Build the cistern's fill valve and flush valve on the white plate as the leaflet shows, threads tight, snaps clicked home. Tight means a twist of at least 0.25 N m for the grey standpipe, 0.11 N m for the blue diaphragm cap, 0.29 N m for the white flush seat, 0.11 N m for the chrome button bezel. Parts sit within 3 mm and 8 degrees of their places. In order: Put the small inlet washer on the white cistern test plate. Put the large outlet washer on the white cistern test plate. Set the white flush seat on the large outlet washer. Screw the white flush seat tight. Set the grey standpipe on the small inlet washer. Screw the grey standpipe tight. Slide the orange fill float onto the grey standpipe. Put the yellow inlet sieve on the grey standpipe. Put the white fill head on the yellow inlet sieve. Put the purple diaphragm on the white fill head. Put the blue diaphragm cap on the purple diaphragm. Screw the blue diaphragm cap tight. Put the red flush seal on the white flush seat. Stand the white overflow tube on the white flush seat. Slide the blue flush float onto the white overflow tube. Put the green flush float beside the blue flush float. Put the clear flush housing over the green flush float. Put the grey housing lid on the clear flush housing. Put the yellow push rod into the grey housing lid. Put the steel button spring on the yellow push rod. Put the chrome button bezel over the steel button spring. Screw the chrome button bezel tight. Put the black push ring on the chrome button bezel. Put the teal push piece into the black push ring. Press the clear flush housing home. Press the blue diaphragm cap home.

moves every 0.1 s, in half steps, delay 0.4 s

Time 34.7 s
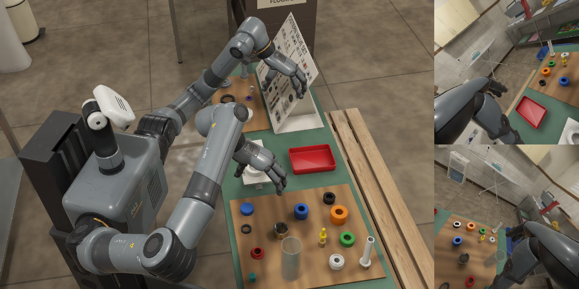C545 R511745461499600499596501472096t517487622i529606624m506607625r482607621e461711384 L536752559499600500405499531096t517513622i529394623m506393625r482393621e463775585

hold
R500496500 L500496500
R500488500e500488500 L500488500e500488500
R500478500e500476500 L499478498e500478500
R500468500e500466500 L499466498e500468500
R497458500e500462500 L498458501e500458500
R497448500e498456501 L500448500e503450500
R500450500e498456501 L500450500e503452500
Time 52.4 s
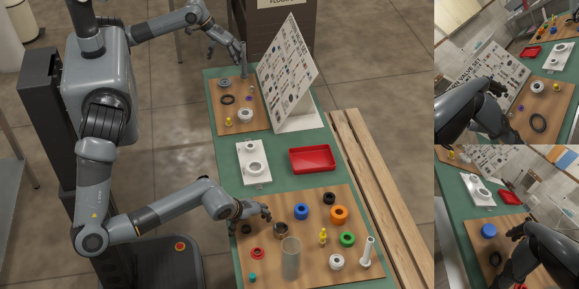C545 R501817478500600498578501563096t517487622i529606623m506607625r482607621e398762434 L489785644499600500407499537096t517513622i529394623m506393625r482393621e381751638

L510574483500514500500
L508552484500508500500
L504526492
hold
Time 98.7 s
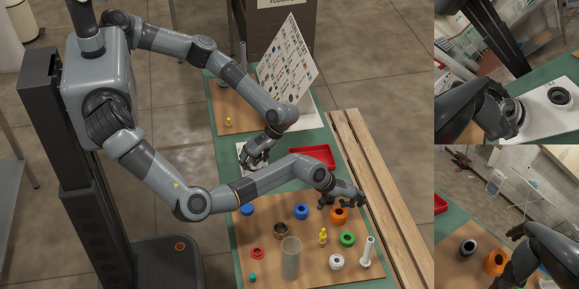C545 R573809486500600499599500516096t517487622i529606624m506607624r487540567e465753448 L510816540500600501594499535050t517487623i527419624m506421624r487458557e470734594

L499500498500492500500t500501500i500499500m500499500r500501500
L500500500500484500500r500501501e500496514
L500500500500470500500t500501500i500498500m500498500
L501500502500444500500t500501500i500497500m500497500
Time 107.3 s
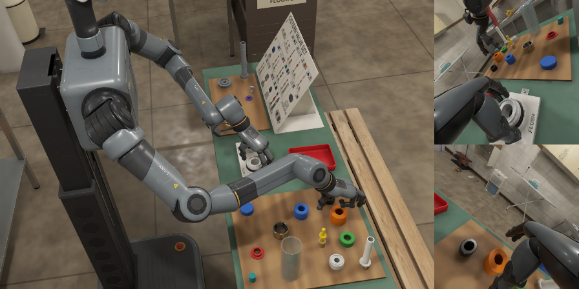C545 R573809486500600499599500516096t517487622i529606624m506607624r487540567e465753448 L511816542498600500408498539067t517495623i527411625m506412624r487459566e431762619

L500500500502430499500
hold
R501500502 L498500501
L498498501503500500500
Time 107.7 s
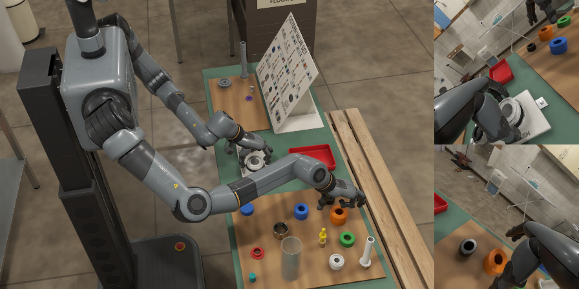C545 R573809486500600499599501516096t517487622i529606624m506607624r487540567e465753448 L511816543499600499405499470067t517495623i527411625m506412624r487459566e427771603

hold
hold
L500500500500500500500
hold
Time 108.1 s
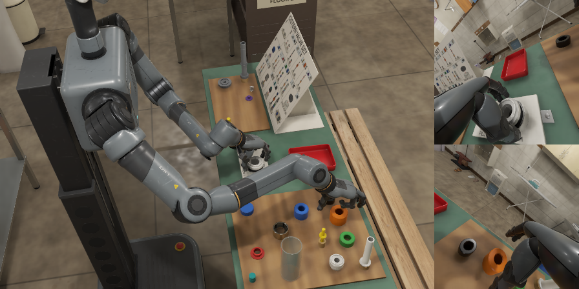C545 R573809485500600499599501516096t517487622i529606624m506607624r487540567e465753448 L510816543500600499418499442067t517495623i527411625m506412624r487459566e429772594

L498500501
hold
Lt499496500i500503500m500503500
L500498500500502500500t499491500i499508500m500508500
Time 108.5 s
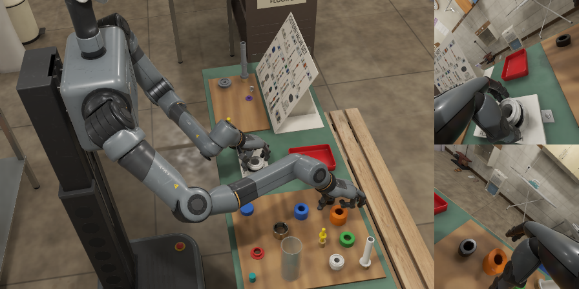C545 R573809485500600499599501516096t517487622i529606624m506607624r487540567e465753448 L510816543500600500419500442067t517495623i527411625m506412624r487459566e429772594

L500498500500504500500t500487500i499512500m500512500
L500498500500504500500t500498500i500501500m500501500
L499498498500504500500t501495500i500502500m500502500r500500499
L499498498500506500500t501488499i500504500m500504499r500500497
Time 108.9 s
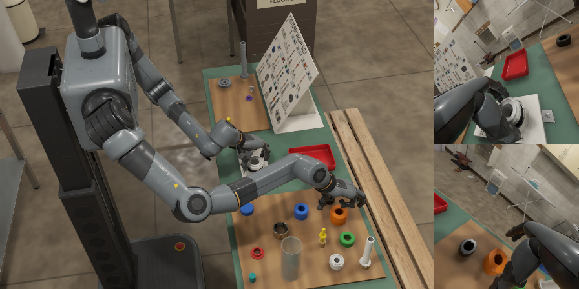C545 R573809486500600499599501516096t517487622i529606624m506607624r487540567e465753448 L510816543500600500418499442064t517494623i527413625m506413624r487459566e429772594

L499498498500510500500t501482498i499508499m500508498
L500498500500518500500m500508498r500500497
L500498500500528500500t500482497i499511499m500511498r500500497
L500498500500542500500m500511498e500488552
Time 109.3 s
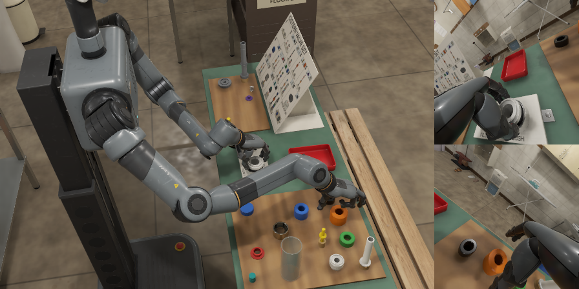C545 R573809486500600499599501516096t517487622i529606624m506607624r487540567e465753448 L510816543500600500417499444055t517488624i527417625m506417625r487459566e429772595

L501498502499560498500r500500497
L501500502500578500500
L500500500498592501500r500499497e513456591
L500498500498600501500
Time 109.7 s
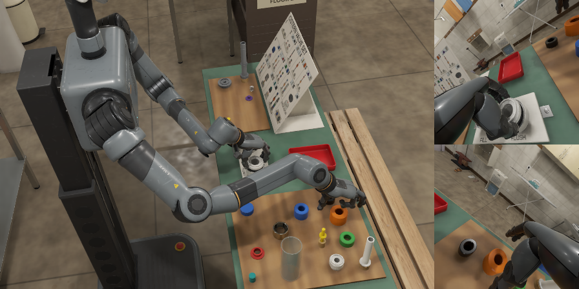C545 R573809486500600499599501516096t517487622i529606624m506607624r487540567e465753448 L510816543499600500410499456051t517486624i527418625m506418624r487459562e428771599

L500498500498602501500
L500500500498602501500t502481497r500499498
L500500500498598501500e576400552
L500500500498590501500
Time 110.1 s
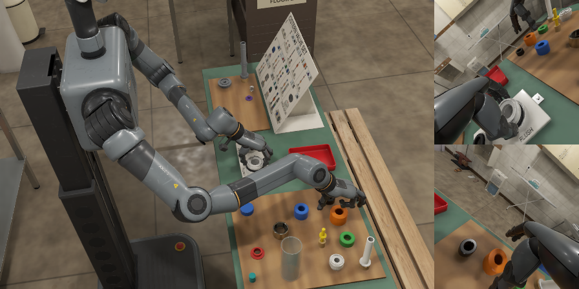C545 R573809486500600499599500516096t517487622i529606624m506607624r487540567e465753448 L511816543499600500400499509051t516486623i527420625m506419624r487459559e430765615

L500498500498582501500
L501500502498578501500
L503500500500576500500e561448472
L502498499501576502500
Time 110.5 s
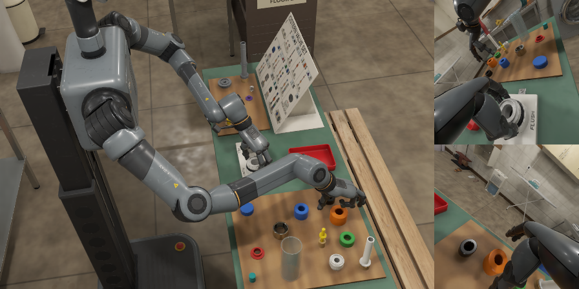C545 R573809486500600499599500516096t517487622i529606624m506607624r487540567e465753448 L512816542500600501434499575051t516487623i527420625m506419624r487458557e441748629

L502498499501586502500
R501500502 L502498499500596503500
L500498497500600503500
L500498497501602502500
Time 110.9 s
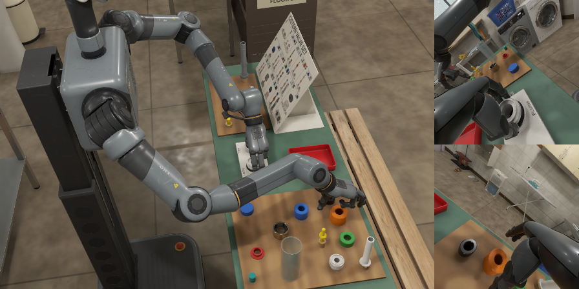C545 R573809486500600499599500516096t517487622i529606624m506607624r487540567e465753448 L512816541501600501493499600050t517487623i527420625m506419624r486458556e458731626

L500498497501602502500e541494395
R499500498 L499498496501598502500
L499498496501568502500
L499498496501530502500
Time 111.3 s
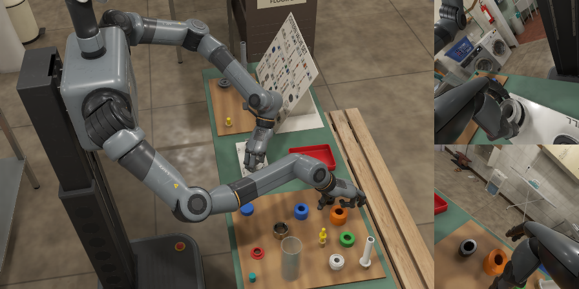C545 R573809486500600499599501516096t517487622i529606624m506607624r487540567e465753448 L511816541501600500559499581050t517487623i527420625m506419624r486458556e467733609

Lt499481497r500499500
hold
hold
hold
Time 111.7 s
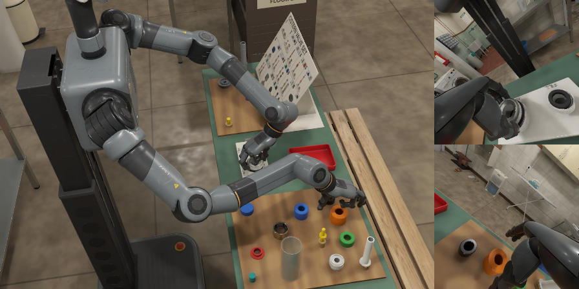C545 R573809486500600499599501516096t517487622i529606624m506607624r487540567e465753448 L510816540500600500593500537050t518487623i527420625m506419624r486458556e471732596

hold
hold
L499498496500496500500t498485498i500507499m500507499
L499498496500490500500t499494500i500503500m500503500
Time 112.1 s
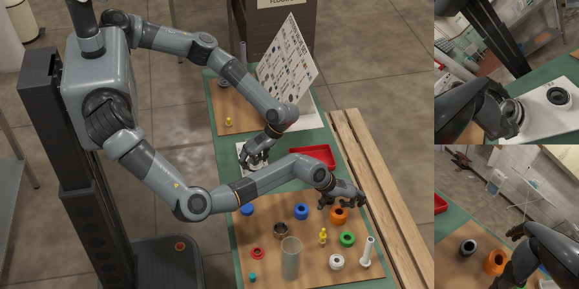C545 R573809486500600499599501516096t517487622i529606624m506607624r487540567e465753448 L510816540500600500594500535050t518487623i527420625m506419624r486457556e471732594

L498498497500478500500t500501500i500499500m500499500
L498500497500464500500t501501500i500499500
L499500498500434500500t501501500i500498500m500498500e483500566
L500500500500406500500t501501500i500498500m500497500
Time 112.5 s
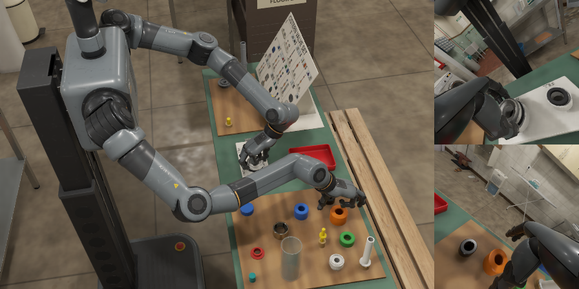C545 R573809486500600499599501516096t517487622i529606624m506607624r487540567e465753448 L510816540500600500593500538051t517487624i527419625m506419625r486457556e471732595

R500498503 L496500505500392500500t501504500i500495500m500495500r500501501
L496500505498392501500t500506500i501494500m500495500r500501505e452494599
L497500502497402500500m500496500r500503506
L497500500499412498500t499503500r500502507
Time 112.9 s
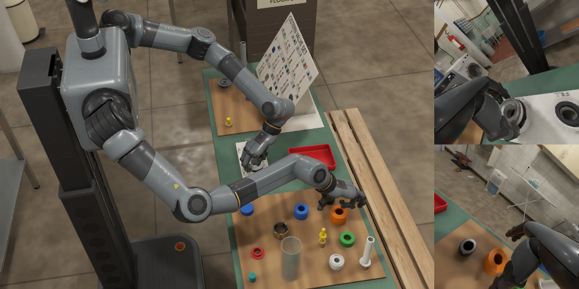C545 R573809485500600499599501516096t517487622i529606624m506607624r487540567e465753448 L511816540501600501573499568055t517490624i527418625m506418625r486457556e469732603

L496502498499418498500t499500500r500501505e456510548
L496500498497422500500r500500504e443540537
L497500500497422500500
L497500500499418498500
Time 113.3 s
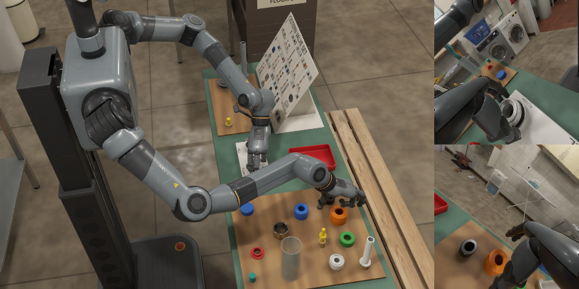C545 R573809486500600499599500516096t517487622i529606624m506607624r487540567e465753448 L512816541500600502507498600067t517495624i527412625m506412625r487459561e461731623

L499502498499410498500r500500501
L502500499499400498500
R499500496 L502500499502394499500
L500500500502390499500
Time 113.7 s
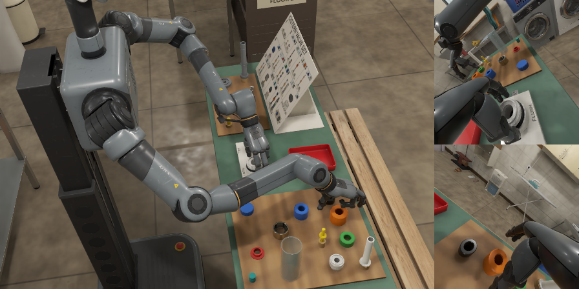C545 R573809486500600499599501516096t517487622i529606624m506607624r487540567e465753448 L512816542499600500444499583067t517495624i527412625m506412625r487460566e446742631

L500502500502388499500e465572405
L500502500502390499500
L500500500503390500500e500538388
L498500501503406500500e512518406
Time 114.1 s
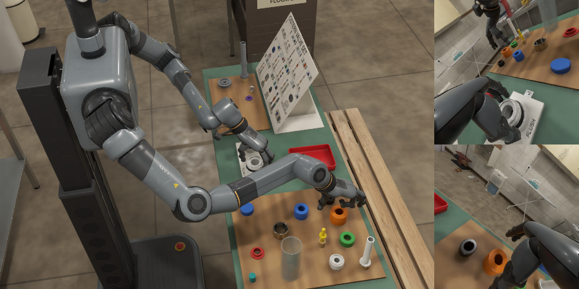C545 R573809486500600499599501516096t517487622i529606624m506607624r487540567e465753448 L511816542498600499402499522067t516495624i527412625m506412625r487460567e431763619

L497500500504448499500
hold
hold
hold
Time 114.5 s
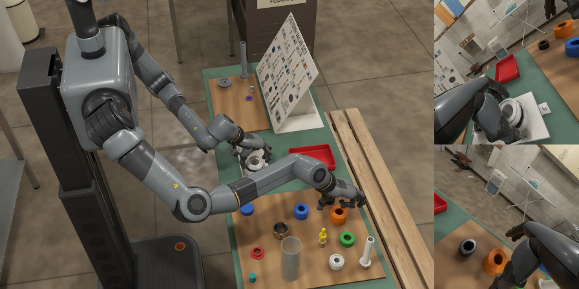C545 R573809485500600499599500516096t517487622i529606624m506607624r487540567e465753448 L510816543499600497411498454067t517495624i527412625m506412625r487460567e429770602

hold
R500500500
hold
hold
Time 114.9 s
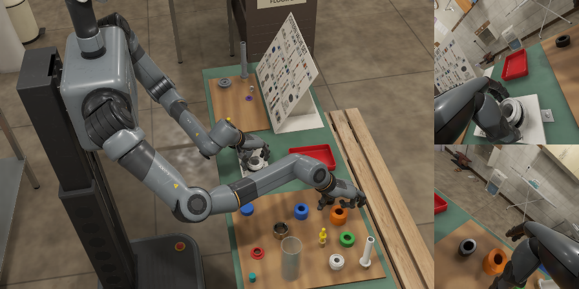C545 R573809486500600499599501516096t517487622i529606624m506607624r487540567e465753448 L510816543500600499418499442067t517495624i527412625m506412625r487460567e430771596

hold
Lt500495500i499505500m500506500
L500500500500502500500t500489500i499511500m500511500
L500502500500504500500t500488500i499512500m500512500
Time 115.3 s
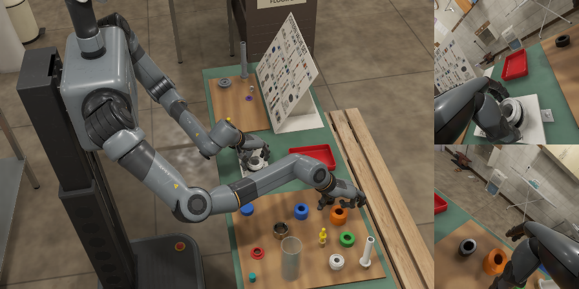C545 R573809486500600499599501516096t517487622i529606624m506607624r487540567e465753448 L510816543500600499418499442067t517495624i527412625m506412625r487460567e430771596

L500502500500506500500t501500500i500499500m500499500
L499500498500508500500t501497500i500501500m500500499r500500499
L499500498500510500500t501489499i500504500m500504499r500500497
L499500498500516500500t501484498i499508499m500508498
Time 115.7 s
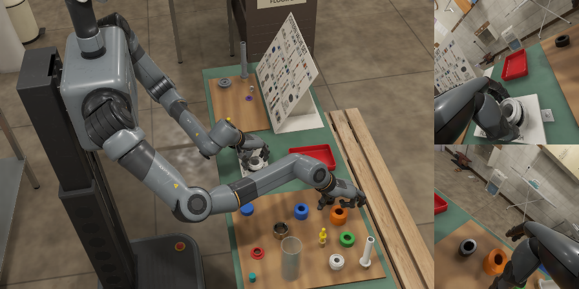C545 R573809486500600499599501516096t517487622i529606624m506607624r487540567e465753448 L510816543500600499418499443054t516489624i527417625m506418625r487460567e430771596

L499500498498526501500r500500497
L500500500498544501500t501483498i499512499m500511498r500500497e500488552
L500500500500560500500r500500497
L500500500500578500500r500500497
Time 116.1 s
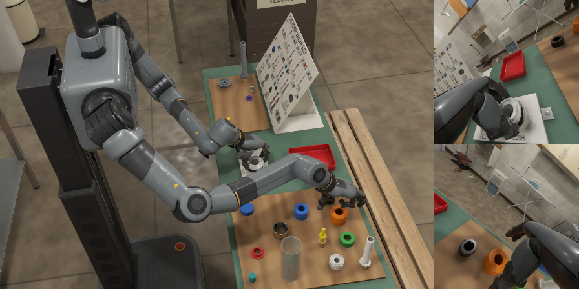C545 R573809486500600499599500516096t517487622i529606624m506607624r487540567e465753448 L510816543500600500414500448052t517486624i527417625m506418624r487459565e430771597

L498500501498594501500t501482497i499510499r500500497e513452591
L498500501498600501500
L500500500498600501500t502482497r500499497
L500500500498600501500e558412565
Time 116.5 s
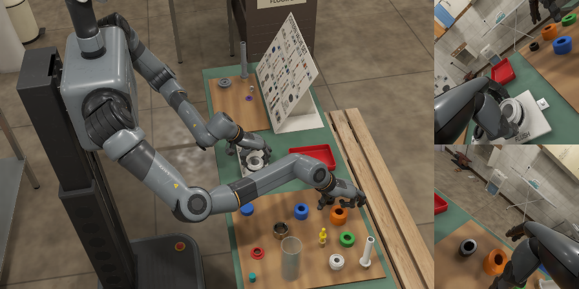C545 R573809486500600499599501516096t517487622i529606624m506607624r487540567e465753448 L511816543499600500402499483051t517486624i527419625m506419624r487459561e430768607

L499500498498598501500
L499502498498588501500r500499499
L500500500498580501500
L501500502501574502500
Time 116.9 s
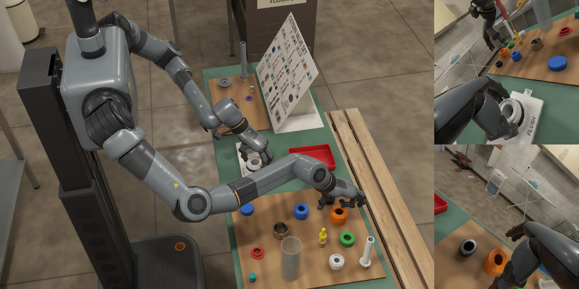C545 R573809486500600499599500516096t517487622i529606624m506607624r487540567e465753448 L512816542499600501421499562051t516487623i527419625m506420624r487459558e439751628

L501502502501572502500
L501502502501574502500
R501500502 L501502502501582502500
L501502502500592503500
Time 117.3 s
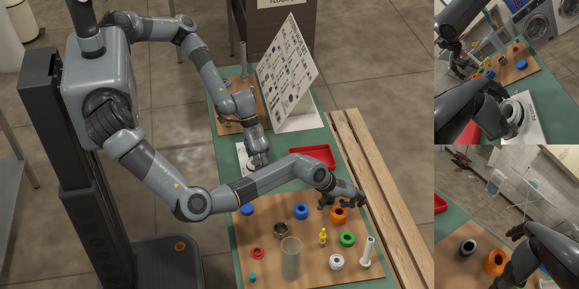C545 R573809486500600499599501516096t517487622i529606624m506607624r487540567e465753448 L512816541500600501465499594051t516487623i527419625m506420624r487458557e451735631

L500502500500598503500
L500502500501600502500
R500500500 L500502500503602500500
L500502500503602500500e535494393
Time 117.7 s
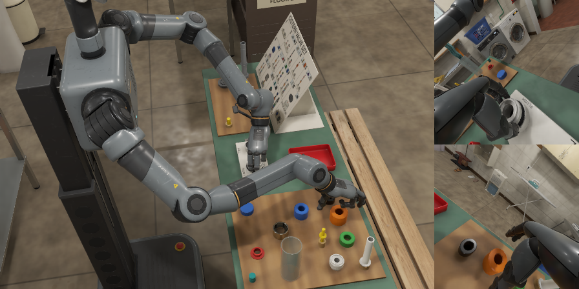C545 R573809486500600499599500516096t517487622i529606624m506607624r487540567e465753448 L512816541501600501531499595050t517487623i527419625m506420624r486458557e463730619

L500500500501576502500
R499500498 L500500497503536500500
hold
hold
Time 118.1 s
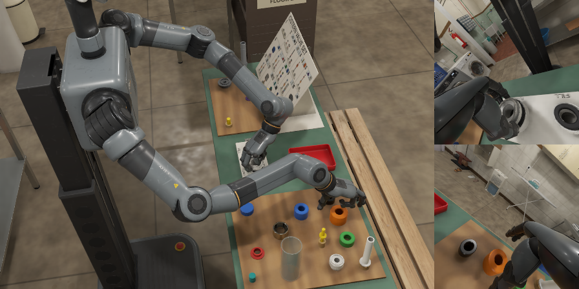C545 R573809486500600499599500516096t517487622i529606624m506607624r487540567e465753448 L511816540501600500582499557050t517487623i527419625m506420624r486458557e469732605

hold
L500500500501500502500
hold
hold
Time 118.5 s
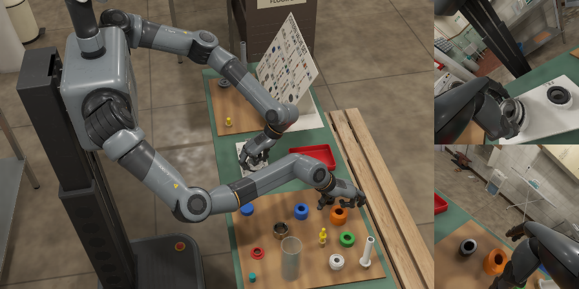C545 R573809486500600499599500516096t517487622i529606624m506607624r487540567e465753448 L510816540501600500594499534050t518487623i527419625m506420624r486458557e472730594

hold
hold
hold
hold
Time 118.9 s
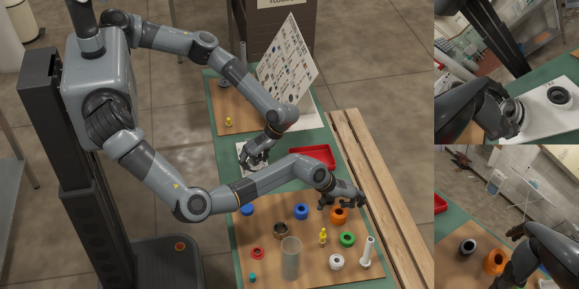C545 R573809486500600499599501516096t517487622i529606624m506607624r487540567e465753448 L510816540500600501594499535050t518487623i527419625m506420624r486458557e472730594

hold
Lt499481497r500499500
Le488524501
Le480544502
L499500498e476548497
Le475546493
Le474544487
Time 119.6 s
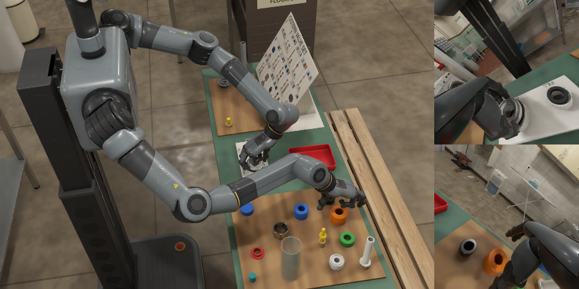C545 R573809486500600499599501516096t517487622i529606624m506607624r487540567e465753448 L510816540501600501594499534050t518486623i527419625m506420624r486457557e471732594

Le475542481
Le476536480
hold
hold
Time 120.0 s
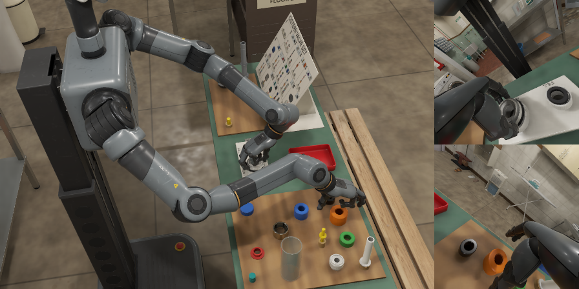C545 R573809486500600499599501516096t517487622i529606624m506607624r487540567e465753448 L510816540500600500594499534050t517487623i527419625m506420624r486457557e467740594

hold
hold
hold
hold
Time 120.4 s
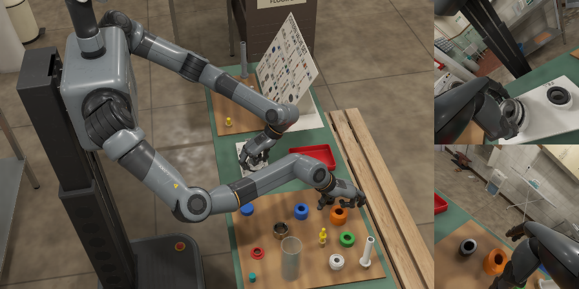C545 R573809486500600499599501516096t517487622i529606624m506607624r487540567e465753448 L510816540500600501594499535050t517487623i527419625m506420624r486457557e463747590

Lt501483498m500508499
L500500497500496500500t500492500i500504500m500504500
L502500499500490500500t500501500i500499500m500500501
L500500500500480500500m500499500e497500524
L500502500500464500500t500501500i500498500m500498500
L500502503500434500500t500501500i500498500m500497499
L498500504500406500500t500503500i500496500m500496500
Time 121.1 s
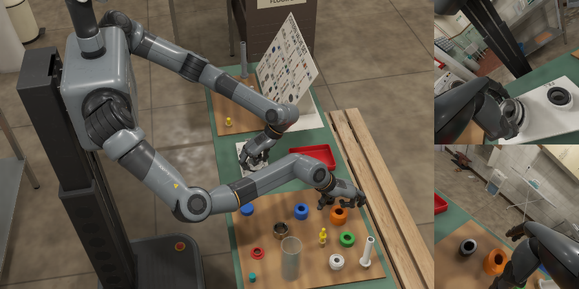C545 R573809486500600499599500516096t517487622i529606624m506607624r487540567e465753448 L510816540500600501593499538052t517488624i527418625m506420625r486457557e462747591

R500498503 L497498507500392500500t501507500i501494500m500494500r500502504
L496498505499390498500i500496500r500501505
L498500504499390498500t500504500r500501505
L500500500499390498500r500501505
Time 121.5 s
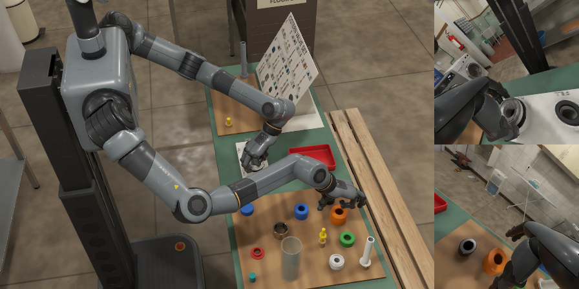C545 R573809485500600499599501516096t517487622i529606624m506607624r487540567e465753448 L511817540500600502567499575057t516490623i527416625m506417624r486457557e456752602

L500500497499390498500t500499500m500499500r500501505
R499500498 L499500498499392498500r500501504
L499500498499392498500e403554449
L499500498500392500500
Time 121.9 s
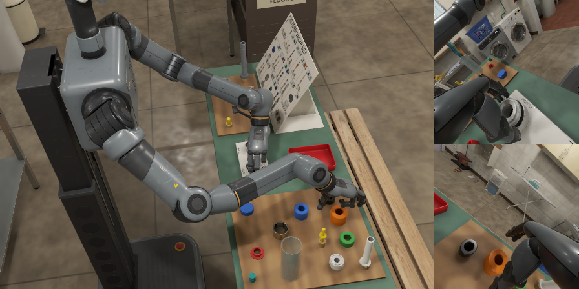C545 R573809486500600499599501516096t517487622i529606624m506607624r487540567e465753448 L512816541499600502501498600067t517496624i527412625m506412625r487458562e442760611

L499500498502390499500e425538414
L499500498503390498500e464518442
L499500498502390499500e504504471
L500500500502390499500e538496481
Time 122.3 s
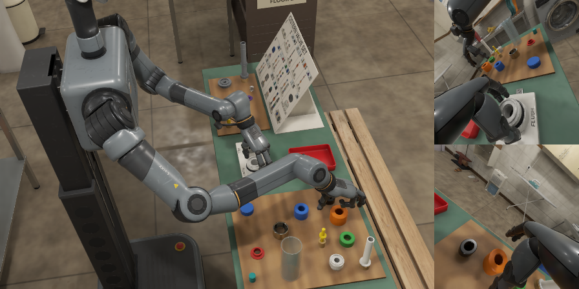C545 R573809486500600499599501516096t517487622i529606624m506607624r487540567e465753448 L512816542498600499422499563067t517495623i527412625m506412625r487459566e417774604

L501502502502390499500e562490476
L502500499503398498500e573484471
L502498499504436499500
L500498500503476500500e522494489
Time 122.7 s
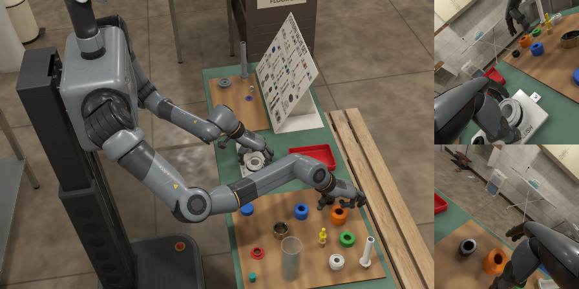C545 R573809486500600499599500516096t517487622i529606624m506607624r487540567e465753448 L511816543498600498401498487067t517495623i527412625m506411625r487459566e416775595

L500498503
L500498503
hold
R501500502
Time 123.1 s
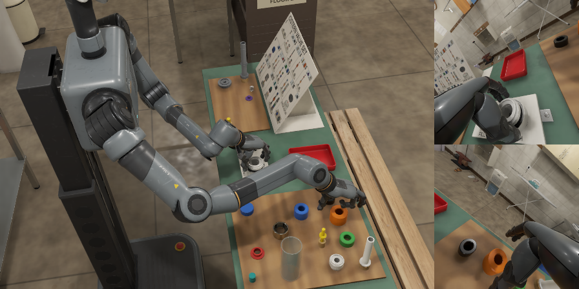C545 R573809485500600499599501516096t517487622i529606624m506607624r487540567e465753448 L510816543500600499419499442067t517495623i527412625m506411625r487459566e425773591

R502500499
R499500498
hold
Lt500497500i500502500m500502500
